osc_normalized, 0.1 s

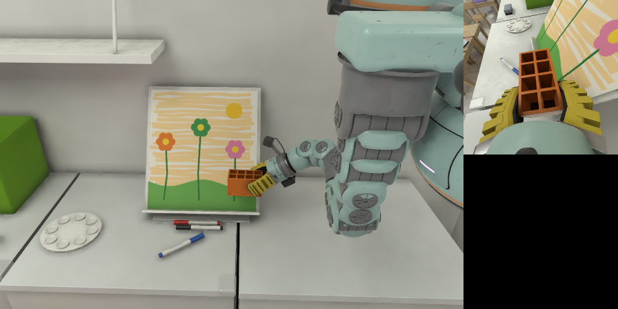R 423 -333 152, 81 -10 -58, -9 -100 4, 50. Camera 461 531 723, 2 -87 -49, -100 -3 0

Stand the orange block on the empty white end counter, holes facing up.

[-0.144, -0.003, -0.020, -0.003, 0.003, -0.064, 0.08]
